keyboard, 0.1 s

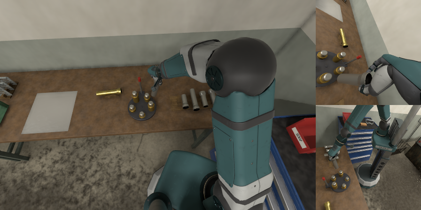R -6 637 508, 18 97 14, -62 0 78, 25, tips 15 19 124, 16 73 125, 7 45 63. Base. Camera 1737, 0 88 48, 100 0 0

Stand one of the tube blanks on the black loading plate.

> a1 f2 i1 q1 x15
